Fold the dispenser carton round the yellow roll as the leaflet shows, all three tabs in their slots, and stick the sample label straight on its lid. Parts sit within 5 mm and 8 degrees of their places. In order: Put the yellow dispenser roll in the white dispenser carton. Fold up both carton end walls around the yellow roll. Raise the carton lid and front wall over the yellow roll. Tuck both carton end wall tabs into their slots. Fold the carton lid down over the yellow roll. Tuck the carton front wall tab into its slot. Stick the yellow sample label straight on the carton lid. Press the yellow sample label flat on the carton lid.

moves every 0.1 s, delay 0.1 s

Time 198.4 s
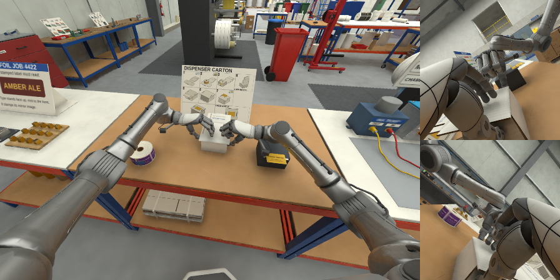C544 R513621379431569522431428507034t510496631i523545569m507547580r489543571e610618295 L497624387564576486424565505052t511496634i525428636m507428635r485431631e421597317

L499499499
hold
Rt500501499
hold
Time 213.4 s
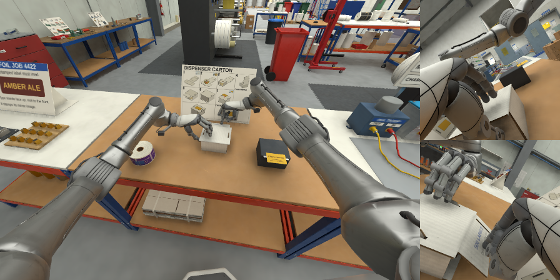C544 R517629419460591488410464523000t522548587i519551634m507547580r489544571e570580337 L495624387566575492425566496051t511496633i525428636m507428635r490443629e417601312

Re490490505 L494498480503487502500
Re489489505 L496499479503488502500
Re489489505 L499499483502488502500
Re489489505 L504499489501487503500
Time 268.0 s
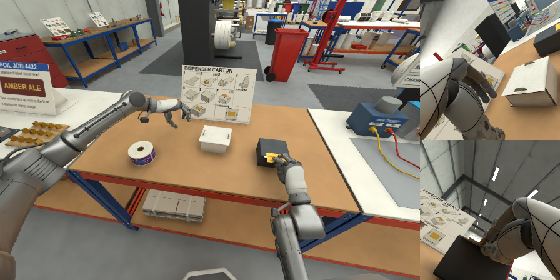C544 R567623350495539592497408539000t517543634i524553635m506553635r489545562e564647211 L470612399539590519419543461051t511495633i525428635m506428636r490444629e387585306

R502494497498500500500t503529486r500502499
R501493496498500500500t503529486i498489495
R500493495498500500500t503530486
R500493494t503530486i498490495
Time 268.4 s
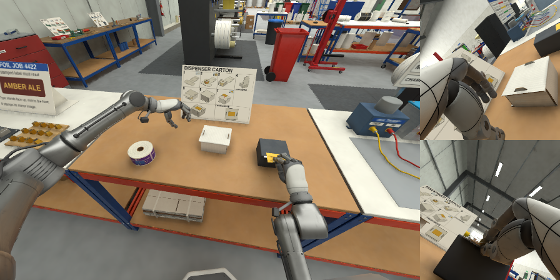C544 R567623349495543590497410543000t517542634i525552635m508553635r489547560e566647210 L469612399539590518419543461051t511495633i525428635m506428636r490444629e387585306

R500492494500500500500t503531486i497491496
R500492493t503531486
R500492493500499500500t503531485
Rt503531485
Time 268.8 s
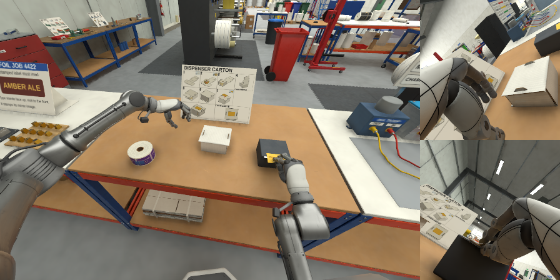C544 R567623348495545589497410544000t517542635i526552635m508552634r489547560e566646210 L469612399539590518419543461051t511495633i525428635m506428636r490444629e386585305

Rt503532485
R499492495t504532485
Rt504532485
Rt504532485
Rt504532485
Rt504532485
R499491496t504532485
R499490497t504532485
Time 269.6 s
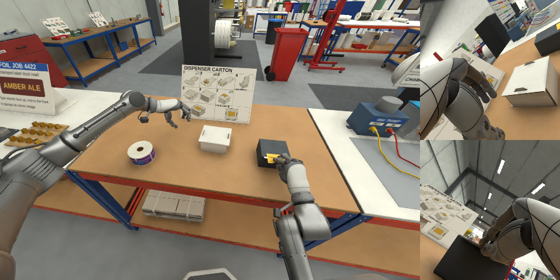C544 R567623348495545589497411545000t517542635i526552635m508552634r489547560e568646209 L469612399539590518419543461051t511495633i525428635m506428636r490444629e386585305

R499489497t504532485
R500490497t504532485i497492496
R500490497t504532485
R500490497t504532485
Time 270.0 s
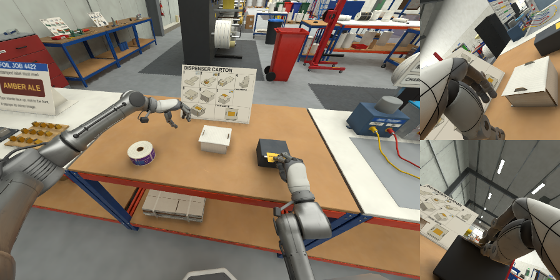C544 R567622349495545589497411545000t517542635i526552635m508552634r489547560e568646210 L469612399539590518419543461051t511495633i525428635m506428636r490444629e386585305

R499490497t504532485
R499490497t504532485
R499490497t504532485
R500490496t504532485i497492497
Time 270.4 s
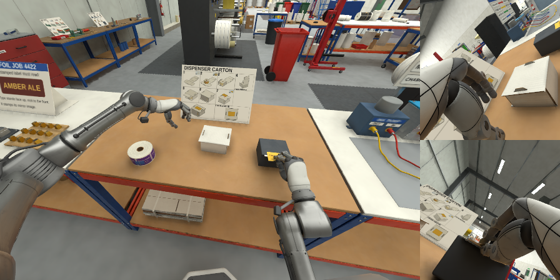C544 R567621349495545589497411545000t517542635i526553634m508552634r489547560e569647211 L469612399539590518419543461051t511495633i525428635m506428636r490444629e386585305

Rt504532485
Rt504532485
Rt504532484
R499492496t504532484
R499493496t504532484
R499494495t504532484m497488492
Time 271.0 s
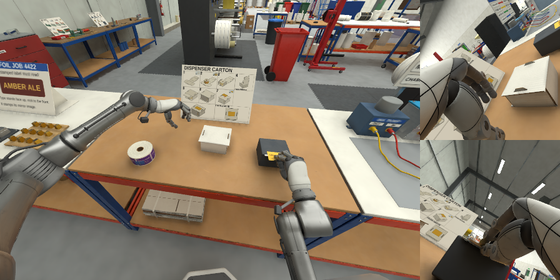C544 R568620349495545589497411545000t517542634i525553635m508552634r489547560e569647211 L469612399539590518419543461051t511495633i525428635m506428636r490444629e386585305

R499496495t504532484
R499497495t504532484
R499498496t504532485
R499498497t504532485
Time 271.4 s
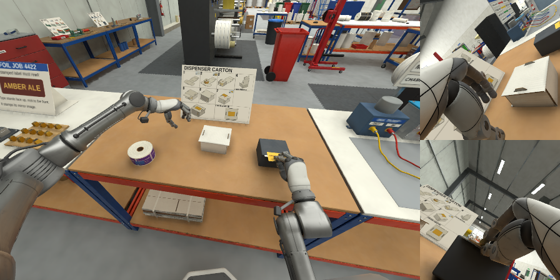C544 R568621349495545589497411545000t517542634i525553635m507552634r489547560e569647211 L469612399539590519419543461051t511495633i525428635m506428636r490444629e386585305

R499499497t504531485
R499500498t504531485
R500502498t504531486
R500503499t504531486
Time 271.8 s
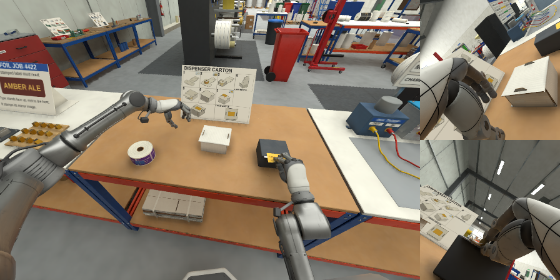C544 R567622349495545589497410544000t517542634i525553635m507552634r489547560e568646210 L469612399539590519419543461051t511495633i525428635m506428636r490444629e386585306

R500502500t504531486i498493497
R500501500t504531485
Rt504531485
Rt504531485i498492496
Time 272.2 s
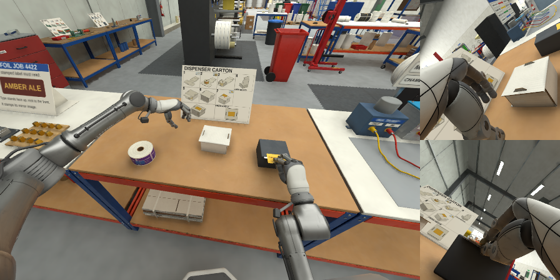C544 R568623349495544590496410544000t517543634i525553635m507553634r489547560e567646210 L469612399539590519419543461051t511495633i525428635m506428636r490444629e387585306

Rt503528487i499493497m498488493
Rt501513495i499497498m499494497
Rt500499500i499500500m501500500
Ri499501500m501501500
Rt500499500
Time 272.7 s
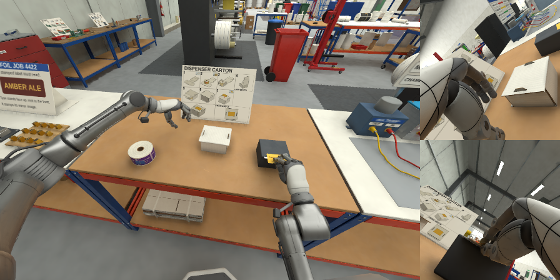C544 R568623349495544590497410544000t517542634i525554635m507553634r489547560e567646210 L469612399539590519419543461051t511495633i525428635m506428636r490444629e387585306

Rt500499500i500501500m500501500
Rt500498500i500502500m500502500
Rt499494500i500507500m500507500r500499502
Rt498490500i501512501m499511500r500498505
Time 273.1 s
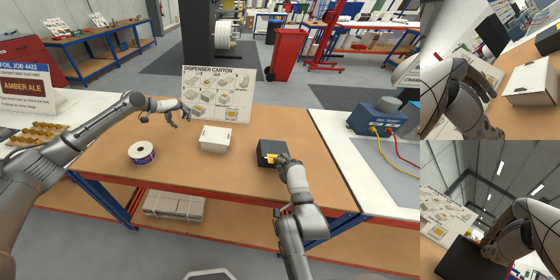C544 R568623349495544590497410544000t517541634i524555635m508555635r489547560e567646210 L469612399539590519419543461051t511495633i525428635m506428636r490444629e387585306

Rt498485500i501513501m499513501r500497507
Rt497482500i501513501m499513501r500498507
Rt497482500i501508500r500499506
Rt497484499m500505500
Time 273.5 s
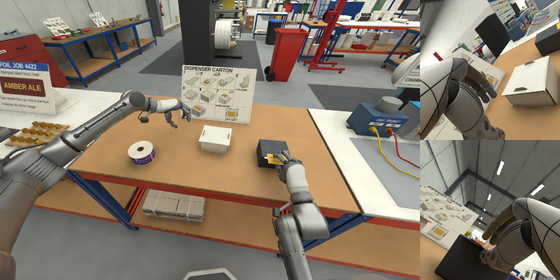C544 R567623349495544590497410544021t516532634i525569636m507569635r489544567e567647210 L470612399539590518419543461051t511495633i525428635m506428636r490444629e387585306

Rt498485500
Rt499495501r500500501
Rt501507501
Rt502510501
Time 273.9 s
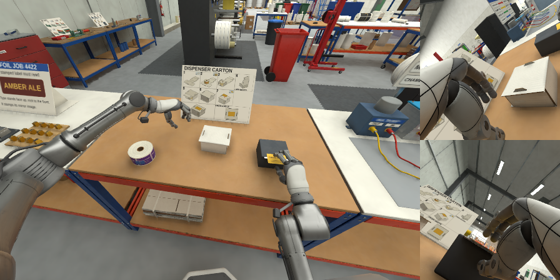C544 R568623349495544590497410544041t513517633i526574636m507574635r489543571e567646210 L469612399539590519419543461051t511495633i525428635m506428636r490444629e387585306

Rt501508500
hold
hold
R503499497502502500500
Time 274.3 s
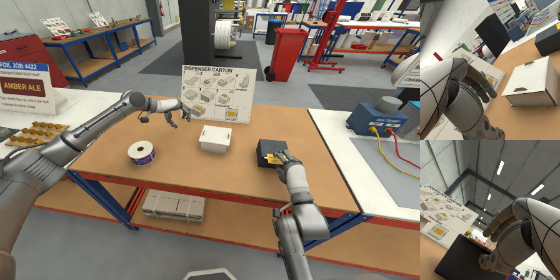C544 R568624349495544589497410544031t515527634i526574636m507574635r489543571e567646210 L470612399539590519419543461051t511495633i525428635m506428636r490444629e387585306

R507499496504505499500
R509500495506506499500
R509500494506506500500
R509499494506507500500
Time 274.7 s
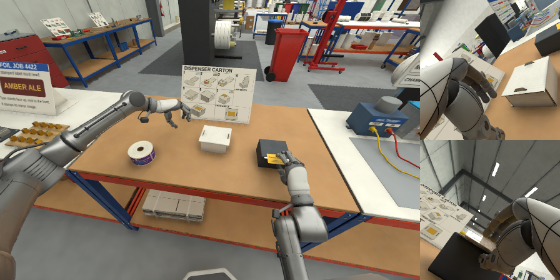C544 R570623348500540592498408540030t515527634i526574636m507574635r489543571e560646209 L469612399539590519419543461051t511495633i525428635m506428636r490444629e387585306

R510499494506507500500
R507500496505505500500
R504500498
R501499499
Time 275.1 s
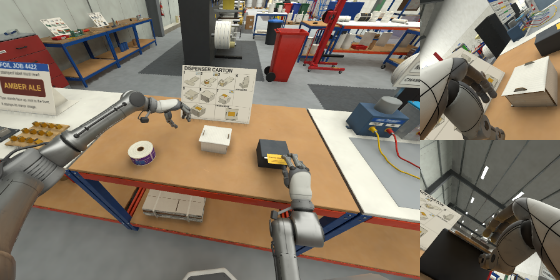C544 R574623346508532594501405532030t515527634i526574636m507574635r489543571e550646209 L470612399539590519419543461051t511495633i525428635m506428636r490444629e387585306

hold
Ri500498500
Rt501503500i500495500m500496500
Rt501504500i500494500m500495500
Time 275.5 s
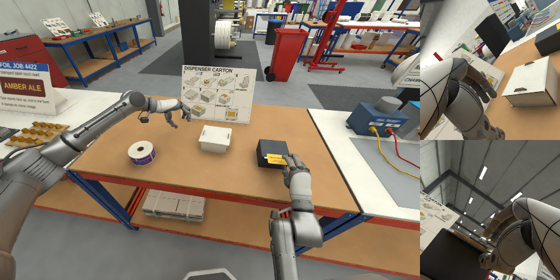C544 R574623346509532594502405532030t515527634i526573636m507574635r489543571e549646209 L470612399539590519419543461051t511495633i525428635m506428636r490444629e387585306

Rt501504500i500494500m500495500
Rt501504500i500494500m500495500
Rt501503500i500494500m500495500
Rt501503500i500494499m500495500
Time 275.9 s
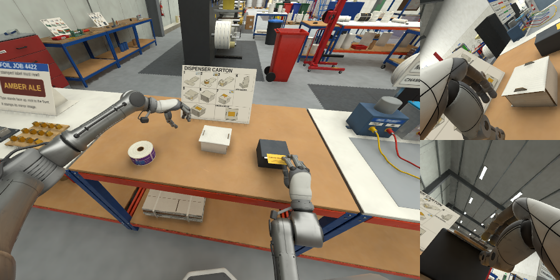C544 R574623346509532594502405532018t516532634i526565636m507567635r489543571e549646209 L470612399539590519419543461051t511495633i525428635m506428636r490444629e387585306

Rt501504500i500493499m500495500
Ri500494500m500495500
Rt501504500m500495500
Rt501504500i499496500m500495500
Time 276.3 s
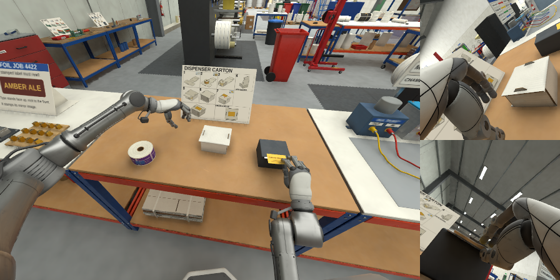C544 R574623346509532594502405532007t516536634i526558636m507561635r489543571e549646209 L470612399539590519419543461051t511495633i525428635m506428636r490444629e387585306

Rm500495500
Rt501504501m500496500
Rt501504501
Rt500501500
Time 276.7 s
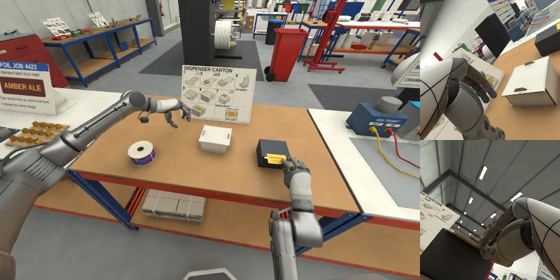C544 R574623346509532594502405532000t517540635i525555636m507555636r489543571e549646209 L470612399539590519419543461051t511495633i525428635m506428636r490444629e387585306

Rt500505497i499496498m500497498r500500499
Rt501511495i498493497m499494496r500500497
Rt501514494i498493497
R501498498t501513496r500500497
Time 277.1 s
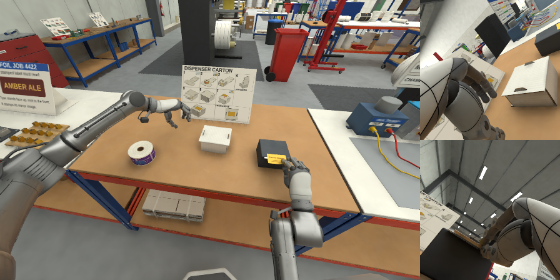C544 R574623346509532594502405532000t517541634i525554635m507554634r489544569e549646209 L469612399539590519419543461051t511495633i525428635m506428636r490444629e387585306

R500496498t501513496r500500497
R500494497t501512496m500495498r500500497
R500493497t501513496r500500497
Rt501513495i499494498r500501497
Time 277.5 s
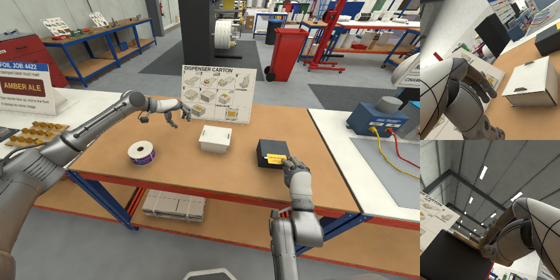C544 R574622346509532594502405532000t517541634i525553635m507554635r489544566e549646209 L470612399539590519419543461051t511495633i525428635m506428636r490444629e387585306

Rt501514495m499494497r500501497
R501496496t501515495i499496499r500501497
Rt501515495
Rt501515495r500501498
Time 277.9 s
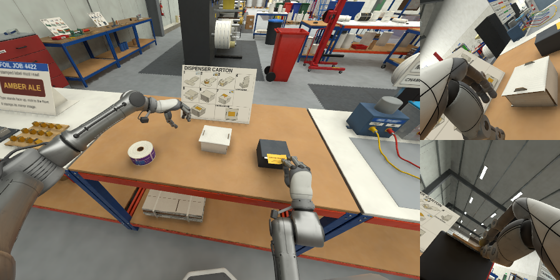C544 R574621346508532594502405532000t517540634i525552635m506554635r489545562e549646209 L470612399539590519419543461051t511495633i525428635m506428636r490444629e387585306

R500497497500500496500t501515495
R499496497499500491500t501515495r500502499e514501497
R499495497498500489500t500515495
R499497498498500488500t500513495i499494498
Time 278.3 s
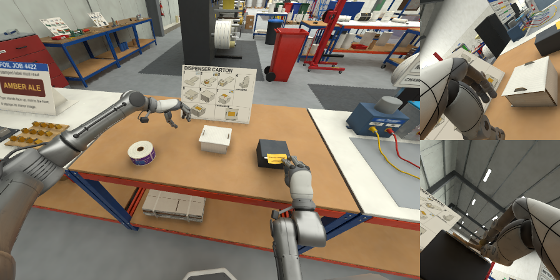C544 R574620346511532594494406533000t517542634i525553635m506554635r489546560e552646208 L470612399539590519419543461051t511495633i525428635m506428636r490444629e387585306

R499498500498500487500t500513495
R498499500498500488500t500513495
R499499500499500492500t500513495
R500499499t500514495
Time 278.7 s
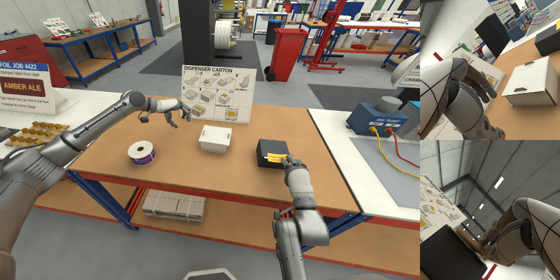C544 R573620346517532593478409536000t517541634i526553635m506554635r489547560e558646208 L469612399539590519419543461051t511495633i525428635m506428636r490444629e387585306

R500499499500500499500t500514495
R500499499t500514495
Rt500514495m500495498
R500497499500499502500t500514495
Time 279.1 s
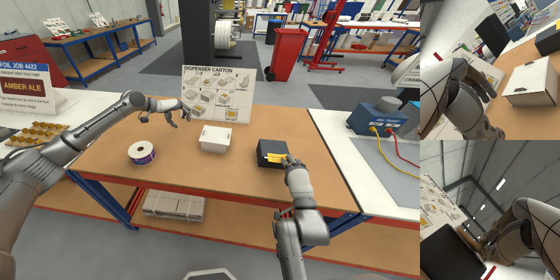C544 R573620346518532593476410536000t517541634i526553635m506554635r489547560e559646208 L470612399539590519419543461051t511495633i525428635m506428636r490444629e387585306

R500495498501499504500t500514495
R500491497501500507500t500514495
R500488497501500509500t499514495
R499487498500501510500t499514495
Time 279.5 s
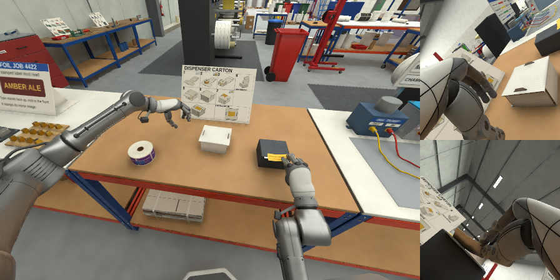C544 R573617345515533593483408535000t517541634i526553635m507554635r489547560e558646208 L469612399539590519419543461051t511495633i525428635m506428636r490444629e387585306

R497487499499502510500t499514495
R496487499498502509500t499514495
R496487499498502508500t499514495e488501508
R496489499499502507500t499514495
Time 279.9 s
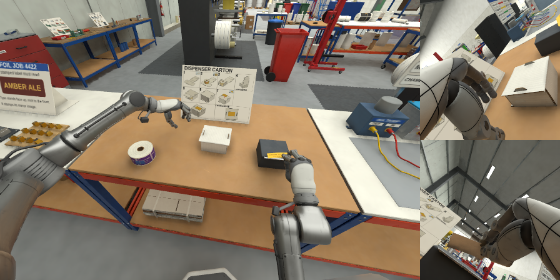C544 R571612345512536592496407537000t517541634i526553635m507554635r489547560e552646210 L470612399539590519419543461051t511495633i525428635m506428636r490444629e387585306

R497492500500501506500t499514495
R499495500t499514495
R500498499500500501500t499514495
Rt499514495
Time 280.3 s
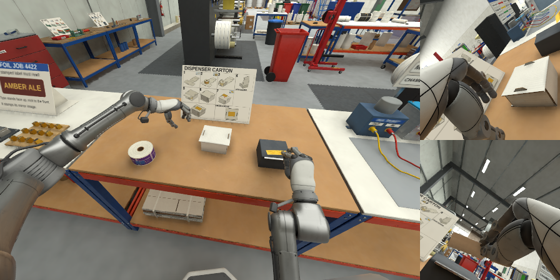C544 R570609345510538592503408538000t517541634i526553635m507554635r489547560e549646212 L470612399539590519419543461051t511495633i525428635m506428636r490444629e387585306

Rt499514495
Rt499514495
Rt499514495e506501502
Rt499514495e512502501
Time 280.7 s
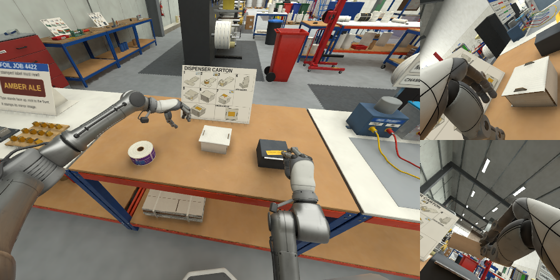C544 R570609345510538592503408538000t517541634i526553635m507554635r489547560e548646212 L470612399539590519419543461051t511495633i525428635m506428636r490444629e387585306

Rt499514495e514502501
R501499499t499514495e515501501
R501499499500500500500t499514495e516501501
Rt499514495e516501501
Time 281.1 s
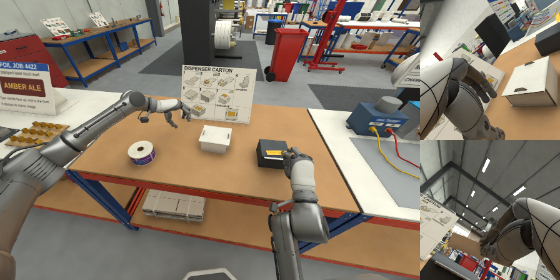C544 R570609345511538592503408538000t517541634i526553635m507554635r489547560e554647211 L470612399539590519419543461051t511495633i525428635m506428636r490444629e387585306

Rt499514495e517501501
Rt499514495e520500500
Rt499514495e526499500
R499500502t499514495e532499503
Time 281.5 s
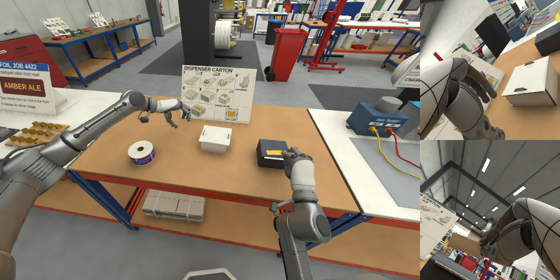C544 R570609345511539592503408539000t517541634i526553635m507554635r489547560e561647211 L470612399539590519419543461051t511495633i525428635m506428636r490444629e387585306

R495499508500500501500t499514495e534501511
R491498515500500502500t499514495m499496498e533502521
R487499521500500502500t499514495e533503531
R484499524499500502500t499514495e525504536
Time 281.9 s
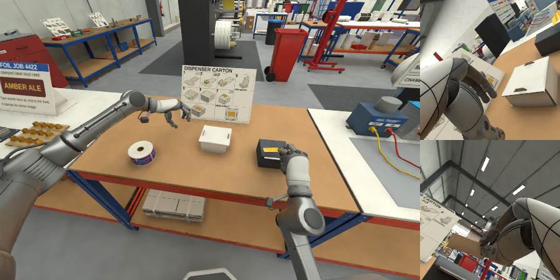C544 R567609350511539592505408538000t517541634i526553635m506554635r489547560e574647215 L469612399539590519419543461051t511495633i525428635m506428636r490444629e387585306

R481500524499500502500t499514495e516504538
R480499523499500502500t499514495e508504537
R480500523499501502500t499514495e500504536
R480500523499501502500t499514495
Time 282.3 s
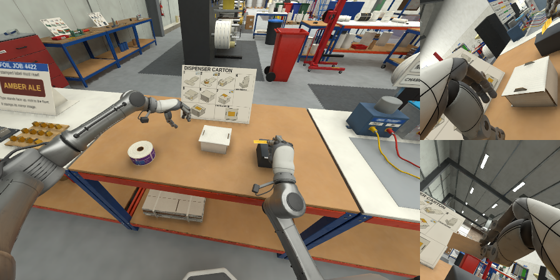C544 R559609361510540591508408540000t517541634i526553635m506554635r489547560e581649230 L469612399539590519419543461051t511495633i525428635m506428636r490444629e387585306

R479499521499501502500t498514495e495502533
R479500520499500503500t498514495e500500533
R480500519t498514495e498500530
R480500517499500502500t498514495e497499530
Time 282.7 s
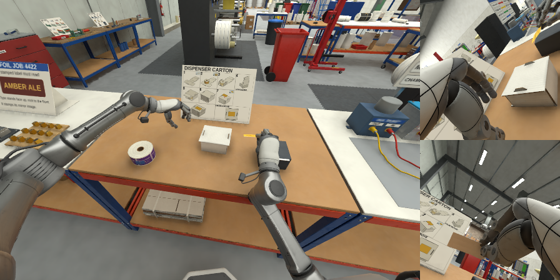C544 R550610370510542590512409541000t517541634i526553635m506554635r489547560e579650243 L470612399539590519419543461051t511495633i525428635m506428636r490444629e387585306

R478500516499501502500t498514495e496498529
R478500515499501502500t498514495e493498527
R478500515499500503500t498514495e493497528
R477500513499500503500t498514495e492497526
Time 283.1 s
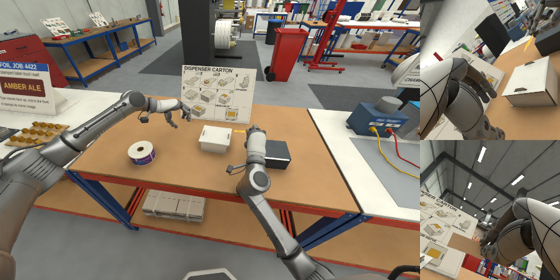C544 R541610377509543590515410541000t517541634i526553635m506554635r489547560e577649255 L470612399539590519419543461051t511495633i525428635m506428636r490444629e387585306

R477500511499500502500t498514495e490497524
R476501510499501502500t498514495e492496524
R475502509t498514495e496494525
R475504508t498514495e499493525
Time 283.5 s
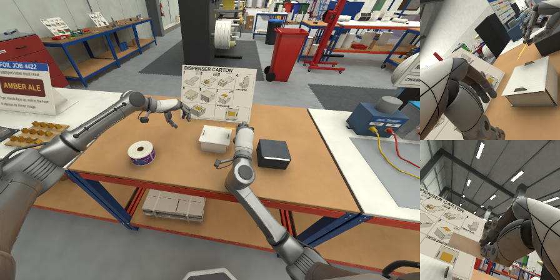C544 R530611383509544589518411542000t517541634i526553635m506554635r489547560e574648265 L470612399539590519419543461051t511495633i525428635m506428636r490444629e387585306

R476506507t498514495e497494522
R476508507t498514495e493495519
R477509507t498514495e494494519
R500498500500500500500t497514495m500496498
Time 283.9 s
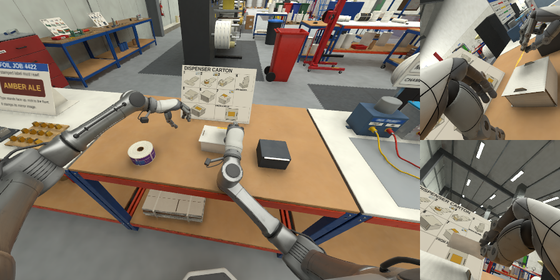C544 R523613385509544589518411542000t517541634i526553635m506554635r489547560e573646272 L470612399539590519419543461051t511495633i525428635m506428636r490444629e387585306

Rt497514495
R500499499t497514495
Rt497514495
Rt497514495
Rt497514495e508496508
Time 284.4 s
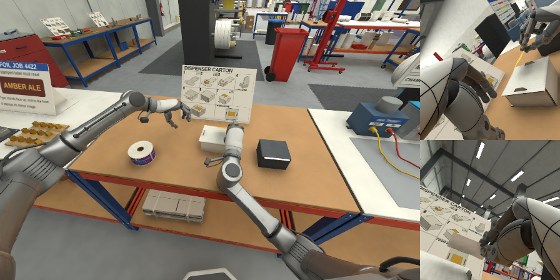C544 R523613385509544589518411542000t517541634i526553635m506554635r489547560e572646272 L470612399539590519419543461051t511495633i525428635m506428636r490444629e387585306

Rt497514495e524488522
Rt497514495e536479533
Rt497514495e537474538
R501499500500500500500t497514495e534470539
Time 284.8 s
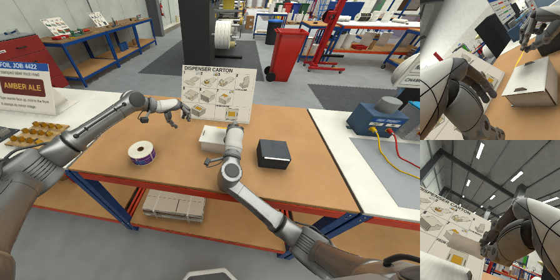C544 R523613385509544589518411542000t517541634i526553635m506554635r489547560e581641280 L470612399539590519419543461051t511495633i525428635m506428636r490444629e387585306

Rt497514495e529467540
Rt497514495e525464539
Rt497514495e520463538
Rt497514495e514465533
